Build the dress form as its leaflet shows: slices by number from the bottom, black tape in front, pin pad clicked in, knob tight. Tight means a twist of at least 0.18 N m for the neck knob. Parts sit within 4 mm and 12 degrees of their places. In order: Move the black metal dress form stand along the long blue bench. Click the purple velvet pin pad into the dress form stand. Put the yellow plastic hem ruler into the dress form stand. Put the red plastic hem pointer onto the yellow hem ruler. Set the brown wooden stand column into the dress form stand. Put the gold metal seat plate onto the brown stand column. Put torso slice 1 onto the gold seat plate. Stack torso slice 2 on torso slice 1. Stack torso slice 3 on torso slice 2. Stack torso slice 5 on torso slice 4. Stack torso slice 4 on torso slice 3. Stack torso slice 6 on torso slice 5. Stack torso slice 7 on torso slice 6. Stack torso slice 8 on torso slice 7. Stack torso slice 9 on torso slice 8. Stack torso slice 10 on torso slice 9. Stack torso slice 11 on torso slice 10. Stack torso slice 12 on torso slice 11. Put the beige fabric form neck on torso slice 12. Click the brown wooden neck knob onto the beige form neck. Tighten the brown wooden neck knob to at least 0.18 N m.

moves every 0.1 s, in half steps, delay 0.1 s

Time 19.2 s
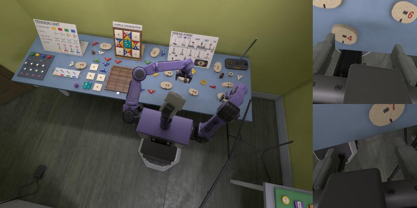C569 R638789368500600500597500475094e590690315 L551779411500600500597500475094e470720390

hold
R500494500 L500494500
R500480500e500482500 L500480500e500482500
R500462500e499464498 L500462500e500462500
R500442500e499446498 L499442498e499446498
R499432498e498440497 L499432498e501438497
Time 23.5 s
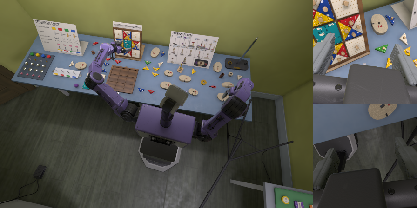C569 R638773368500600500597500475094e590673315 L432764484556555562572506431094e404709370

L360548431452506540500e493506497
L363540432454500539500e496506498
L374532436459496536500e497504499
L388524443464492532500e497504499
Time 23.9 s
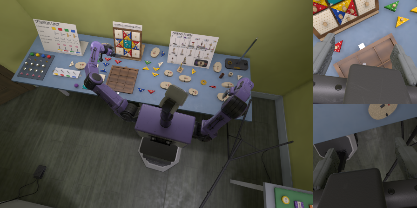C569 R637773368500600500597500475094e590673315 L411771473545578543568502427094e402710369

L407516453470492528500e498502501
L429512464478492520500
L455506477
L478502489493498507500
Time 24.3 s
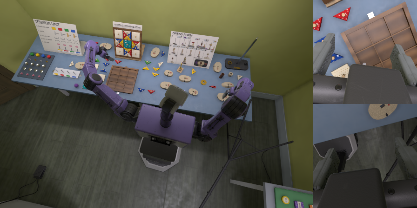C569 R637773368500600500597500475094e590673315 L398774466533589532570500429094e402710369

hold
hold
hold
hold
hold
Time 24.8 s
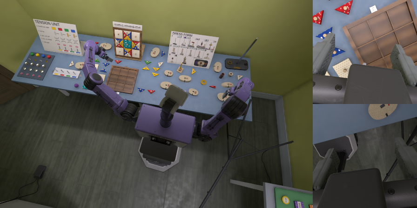C569 R637773368500600500597500475094e590673315 L395774465530591530571500429094e402710369

hold
R503500508500496500500
R509500520501486502500e527508501
R517502542502472503500e554518501
R530502562505460507500e585530500
R546502578507450507500e608546501
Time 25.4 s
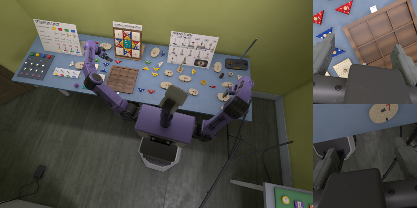C569 R639773371499600500598501483094e593674315 L395774465530591530571500429094e402710369

R565502587512446506500e624560500
R586500586517448503500e631576492
R605500576520454501500e629588486
R623500556520464498500e622596479
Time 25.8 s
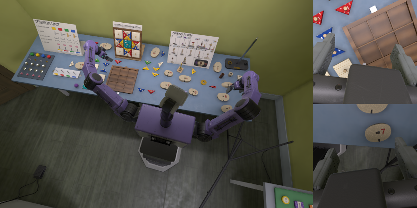C569 R648773385495600505599505510094e611682315 L395774465530591530571500429094e402710369

R631504531519474496500e607596475
R628508509517484496500e588590473
R610512494514490495500e565574475
R581510488509496496500e542552481
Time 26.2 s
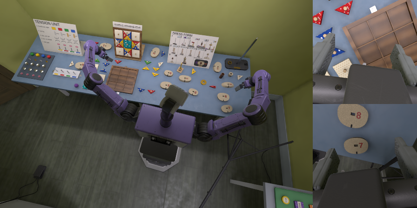C569 R665773390494599513597503525094e628696313 L395774465530591530571500429094e402710369

R548508489
R523502494
hold
hold
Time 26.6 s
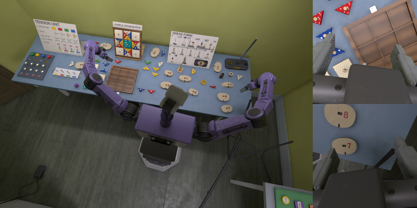C569 R675775389495599516596501526094e633703311 L395774465530591530571500429094e402710369

hold
hold
E512497
E537492
E572484
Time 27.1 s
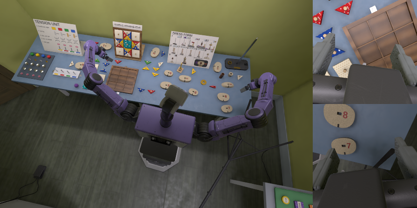C569 R675775389495599517596500526094e633703311 L395774465530591530571500429094e402710369

E606476
E633470
E647467
E648467
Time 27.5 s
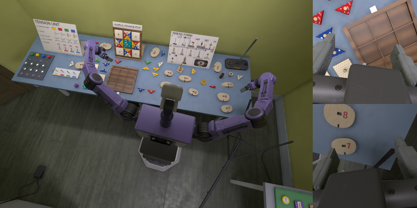C569 R675775389495599517596500526094e633703311 L395774465530591530571500429094e402710369

E634470
E608476
E572484
hold
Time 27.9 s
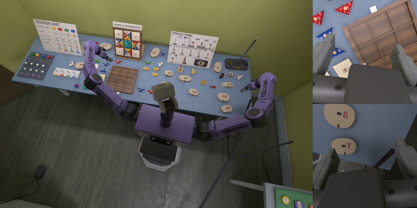C569 R675775389495599517596500526094e633703311 L395774465530591530571500429094e402710369

hold
hold
hold
hold
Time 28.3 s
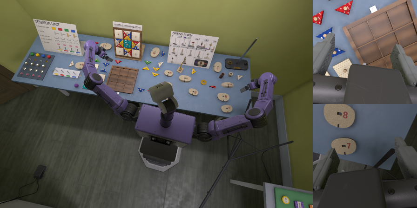C569 R675775389495599517596500526094e633703311 L395774465530591530571500429094e402710369

hold
L528484516504502496500
L556466530509504491500
L591444545512508484500
L615432552516510481500
L626424556517512479500
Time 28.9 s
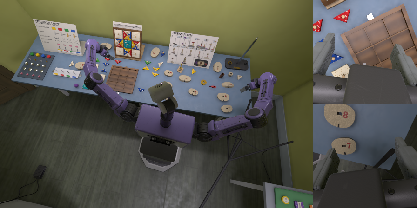C569 R675775389495599517596500526094e633703311 L401770468533589532569500428094e403709370

L631422556518512478500
L634420549518512478500
L637418539519512476500
L641416523519512476500
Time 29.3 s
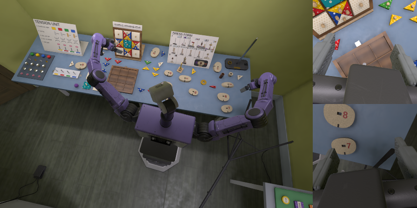C569 R675775389495599517596500526094e633703311 L418760476543582537565500424094e408707374

L642416506519512476500
L641418485519512476500
L640420469516512477500
L636422456516512477500
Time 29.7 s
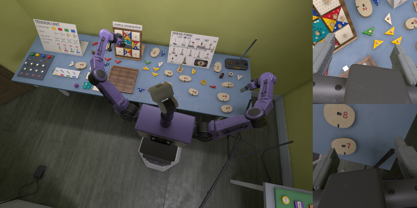C569 R675775389495599516596500526094e633703311 L439748480555573541561499420094e410703373

L634424446515512478500
L630426440515512478500
L627428438513510478500
L615436443512510479500
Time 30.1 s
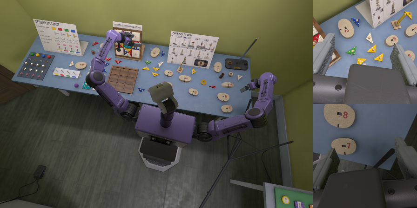C569 R675775389495599516596500526094e633703311 L463735473566561544555500417094e409699367

L597446452511508483500
L564464469
L533480483504504493500
L512492493
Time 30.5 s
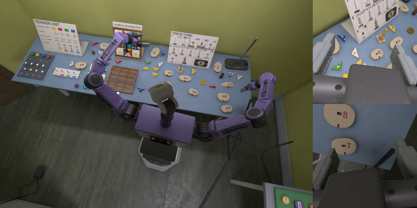C569 R675775389495599516596500526094e633703311 L479726465573552544552500414094e408696363

hold
hold
hold
hold
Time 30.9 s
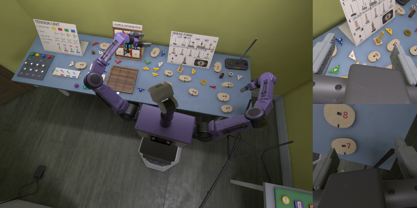C569 R675775389495599516596500526094e633703311 L480725465575550544551500414094e408697363

B499500495
B496500486
B493500475
R503500495 L504498497 B490500465
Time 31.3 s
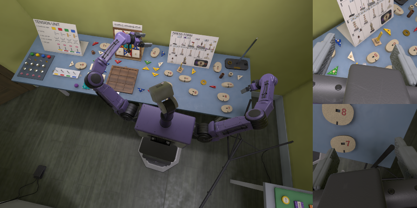C569 R677775385496599516597500524094e633703308 L484725465576550542549500413094e409697364

B488501455
B485501445
R501500496 B483501437
B481501432
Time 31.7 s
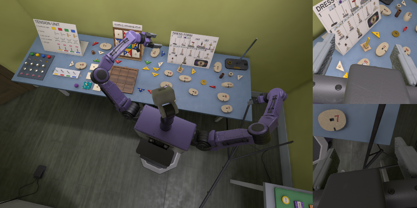C569 R685775356498599517599500511094e632703289 L505725461581550532537500407094e416697371

R499498496 L501498498 B479501425
B477502420
B476502415
B476502413
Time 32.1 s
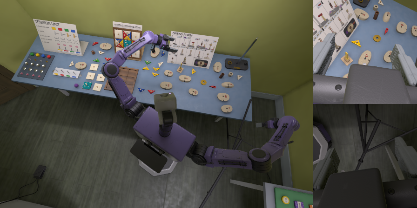C569 R691775309502599517599500490094e625703256 L537725451585550514516500401094e430697380

B476502413
L500500500 B476502413
R498498500 B476502414
B477502417
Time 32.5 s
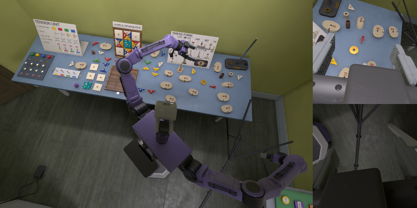C569 R685775256506599516594500466094e608703220 L570725430586550493492500400094e449696388

B478502421
R500500500 L498500500 B480502427
B481502433
B483501440
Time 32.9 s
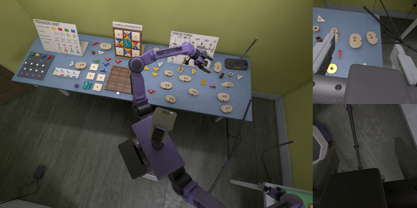C569 R671775215509598515586500449094e585703191 L592725408583550476473500404094e468696391

B485501449
R500498504 L497500503 B488501458
B491501467
R503500505 B494501477
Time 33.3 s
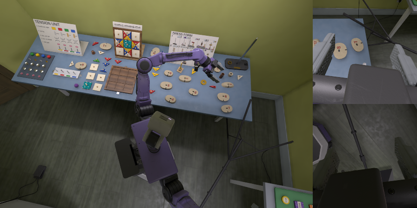C569 R655775186511598514577500436094e567703176 L605725389579550464459500409094e480696390

L500502504 B497501488
R503500505 L499502505 B502501496
B510501500
B520501499
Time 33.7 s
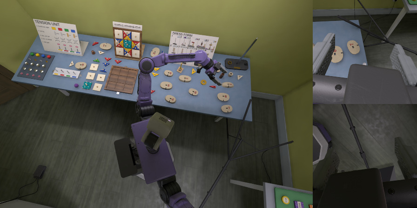C569 R650775179512598513574500433094e562703172 L608725384577550461455500411094e484697390

B531500497
B541500495
B549500496
B557500498
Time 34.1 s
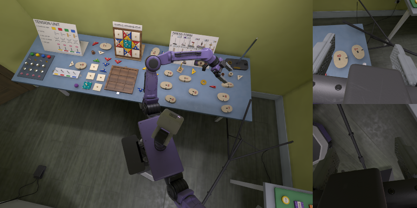C569 R660774183512598513575500433094e573703176 L618725388577550461455500411094e494697393

B563500497
B569500497
B572500497
B574500498
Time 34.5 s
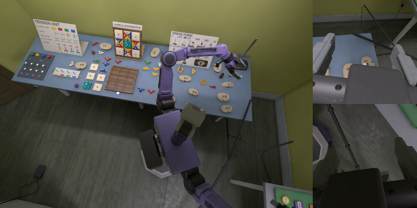C569 R687774192512598513575500433094e596703183 L645725397577550461455500411094e517697401

B574499498
B574499498
B571499499
B567500501
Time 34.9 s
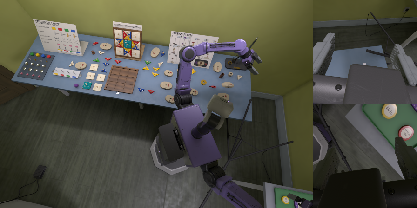C569 R712775199511599513574500433094e624703192 L671725404577550461455500411094e546697410

B561500500
B554500500
B545499499
B536499500
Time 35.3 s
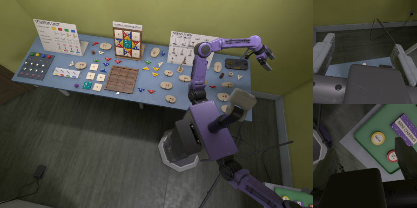C569 R736775207511599513574500433094e647703200 L695725412577550461455500411094e570697418

B527500501
B517500503
B508500503
B506500510
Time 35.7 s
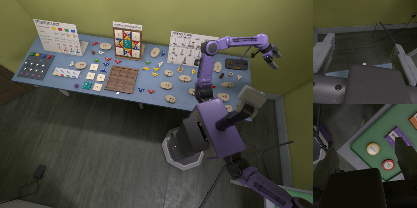C569 R748775211511599513574500433094e659703204 L706725415577550461455500411094e581697421

B511500524
R501500502 L498498501 B519500540
B526501553
R510504511 L506508511 B532502565
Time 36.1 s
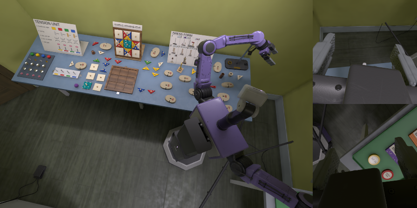C569 R755774221511598514578500437094e668703209 L702724422579550465460500408094e578697423

L502504508 B537502573
B540502577
L496498501 B541503579
R499500502 L498498501 B540503580
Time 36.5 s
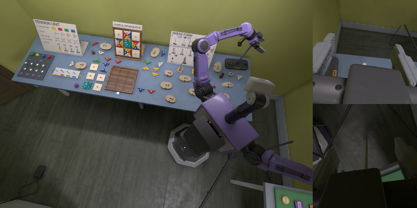C569 R784775269507599516590500456094e697703234 L688725454585550483481500402094e568697426

B538502575
R498498502 B534502566
B529502557
R498496494 B522501545
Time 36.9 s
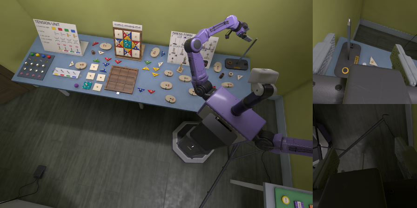C569 R800775317504599516597500475094e723703266 L668725479586550501501500400094e556697426

L500498494 B515501528
R498498492 B507500513
R500500490 L504496492
hold
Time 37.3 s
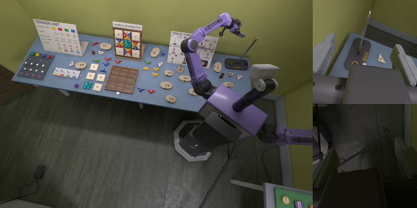C569 R803775335503599516598500482094e732703282 L660725487586550507508499400094e551697426

hold
hold
hold
L500502502
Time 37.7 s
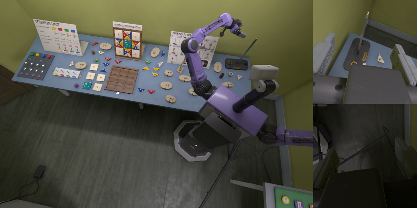C569 R803775333503599517598500482094e731703281 L661725486586550507508500400094e551697426

hold
hold
R488492532506500498460 L508532498500502502460
R475484568512500498460 L520568500500504506460
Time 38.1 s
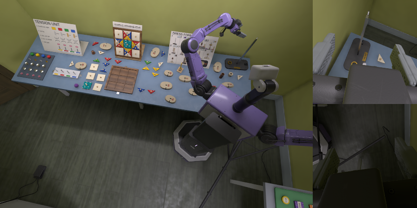C569 R803775333503599517598500482092e731703281 L660725486586550507508500400092e551697426

R461474606518498496473 L532606502500506510473
R453468629522498496500 L540628504500508512500
R448464641526498496500 L544640504500508512500
R446462647528498496500 L544646502500508512500
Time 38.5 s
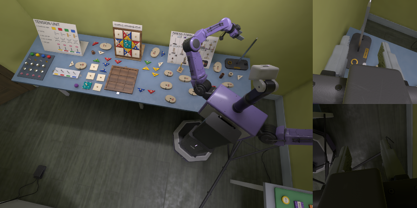C569 R797771348505597526598500482050e730701283 L665740486584554504505500400049e554699430

R444462647528498496500 L544648500502508512500
R444460649528498494500 L542648500502508514500
R444462649528498494500 L542648502502508514500
R444460649528498494500e498492544 L544648502500508514500
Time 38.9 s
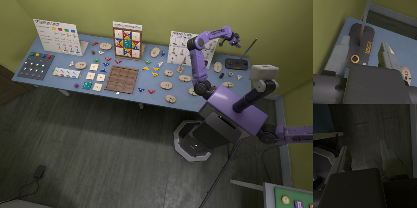C569 R789765371507592539599500483050e729697289 L672762487580560501500501400049e563705437

R444462647528498496500e499496548 L546648500500510514500
R444462647528498496500 L546648500500508512500
R444464645530496496500 L546646503502508512500
R440464645530496494500 L544644502502508512500
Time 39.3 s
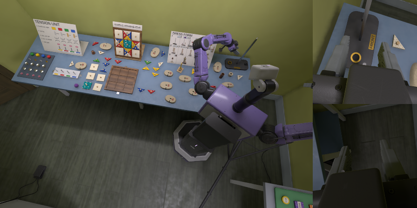C569 R780760393508585552599500484050e728696297 L679785487575566496495500400049e574714443

R432466641530498494500 L538630502502508512500
R425470639530498494500 L532608502500506510500
R415476633530498496500 L520572500
R405484627530498496500
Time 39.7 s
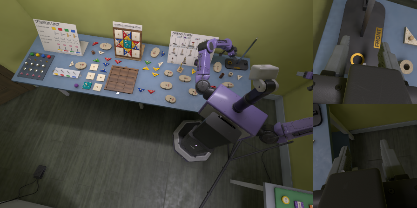C569 R772755412509578562599500485050e726695306 L684803488571570494491500400049e586725446

R393490617530498496500 L504514500
R385496609530498496500
R379500603530498496500
R379504601530498496500
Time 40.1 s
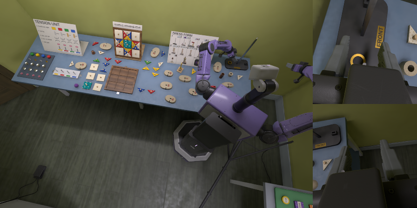C569 R754753432510566575599500486050e722693315 L686808488570571493491500400049e589728447

R377506599530498496500
R375508597530496496500
R375508595528496494500
R375508595528498494500
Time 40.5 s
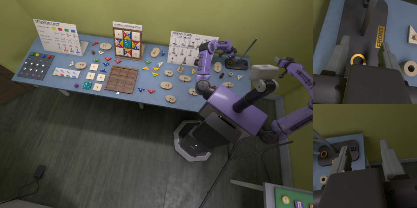C569 R735754447510553584599501488050e716691324 L686808488570571493491500400049e589728447

R373506595528498496500
R373504595530498496500
R373504595530498496500
R377506593528498496500
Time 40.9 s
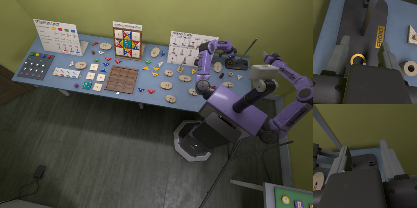C569 R718755460510542590599500489050e705692337 L686808488570571493491500400049e589728447

R389506583526498496500
R405504569522498496500
R436502545
Re482516520
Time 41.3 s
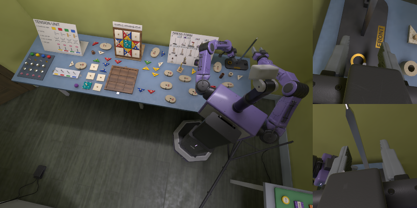C569 R699756474510528595599500490050e691696349 L686808488570571493491500400049e589728447

hold
hold
hold
hold
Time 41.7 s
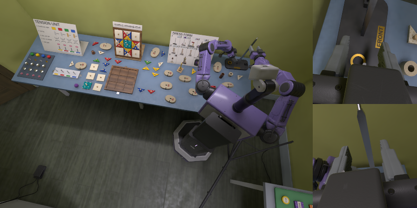C569 R696756476510526596600500490050e689698351 L686808488570571493491500400049e589728447

hold
Re524506496
Re548514493
Re570524489
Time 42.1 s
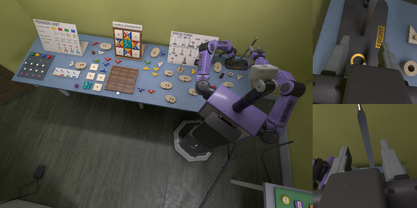C569 R696756476510526596600500490050e690698351 L686808488570571493491500400049e589728447

R502500500e578532487
Re582540487
Re582548487
Re578554487
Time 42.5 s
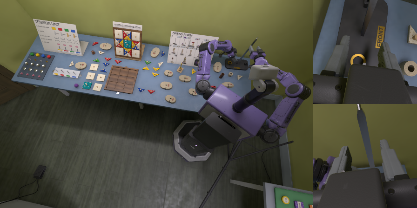C569 R696756476510526596599500490050e700702350 L686808488570571493491500400049e589728447

Re576562487
Re572570489
Re568578489
Re558578491
